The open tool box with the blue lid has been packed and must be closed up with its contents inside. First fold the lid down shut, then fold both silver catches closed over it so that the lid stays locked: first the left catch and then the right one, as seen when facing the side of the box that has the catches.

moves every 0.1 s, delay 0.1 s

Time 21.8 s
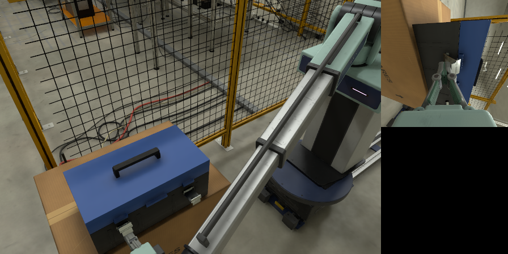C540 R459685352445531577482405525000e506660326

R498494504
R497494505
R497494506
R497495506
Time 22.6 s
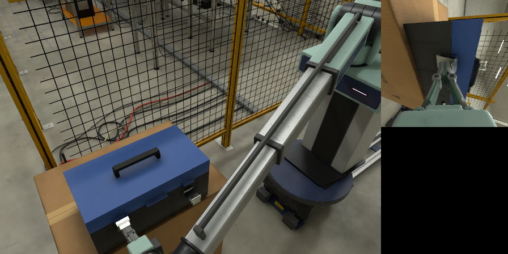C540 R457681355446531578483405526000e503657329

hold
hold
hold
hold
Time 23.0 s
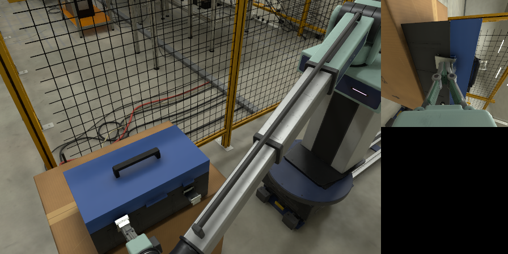C540 R457681355446531578483405526000e503657329

hold
hold
R499500501
hold
R498499502
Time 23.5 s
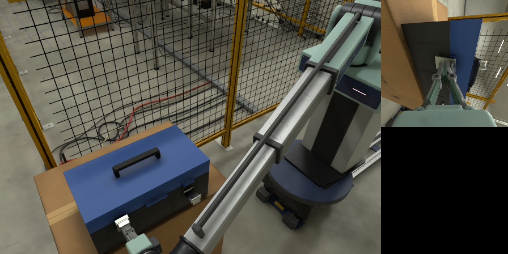C540 R457681355446531578483405526000e503657329

R498498502
R498497503
hold
R499498502
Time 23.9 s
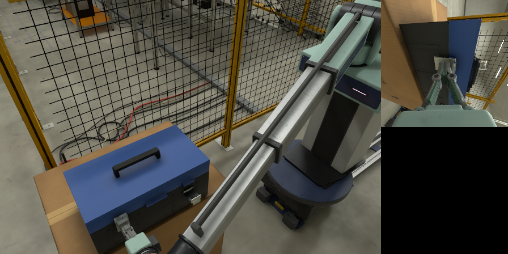C540 R456681356446531578483405526000e502656329

R499499502
hold
R498499503
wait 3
R500499499
R503500496
R507501493
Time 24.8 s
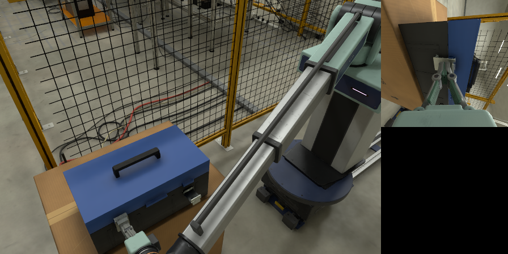C540 R456680356446531578482405526000e502656330

R512502492
R516504495
R518505500
R521509506
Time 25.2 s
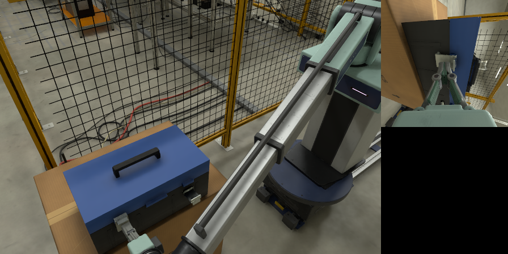C540 R459681354446531578483405526000e505656328

R524512511
R528516515
R531518517
R533519519
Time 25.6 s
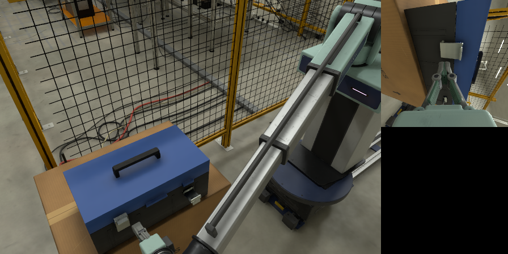C540 R466684357446531578483405526000e511659331

R535519521
R537520523
R539520524
R539518524
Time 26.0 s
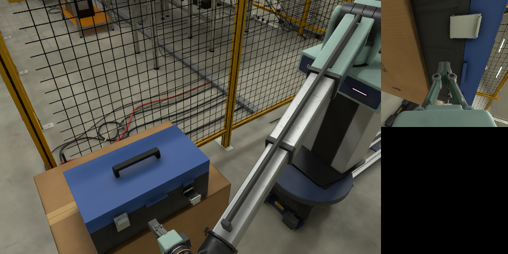C540 R476690363446531578483405525000e521664337

R538516524
R537512523
R537508522
R536505522
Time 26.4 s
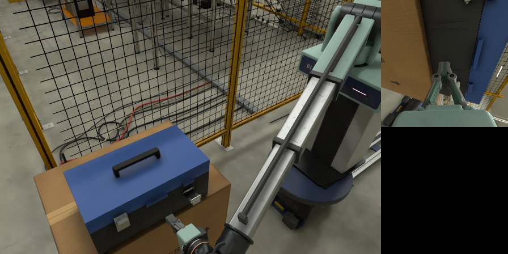C540 R488695371446531578483405525000e532669345

R535503522
R533501521
R531500520
R525500517
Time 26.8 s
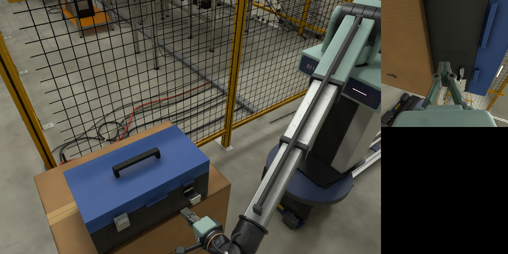C540 R498696378446531578483405525000e543669352

R519500513
R512500508
hold
hold
